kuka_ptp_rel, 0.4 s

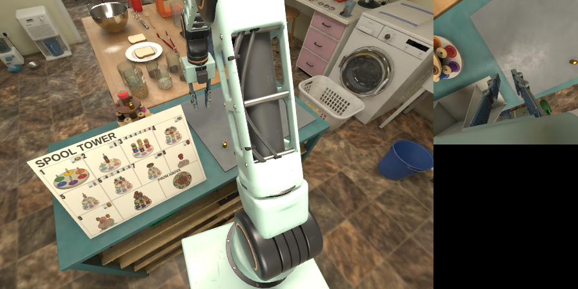R joints -4 32 -6 95 4 53 -5, 548 -2 172, 0 0 -100, 3 -100 0, 33. Torso joints 430. Base. Head -18 54. Camera -11 113 697, 56 -18 -81, -30 -95 0

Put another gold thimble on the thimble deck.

PTP_REL {A1 7.21, A2 1.17, A3 -3.50, A4 3.38, A5 2.83, A6 -4.21, A7 0.61}
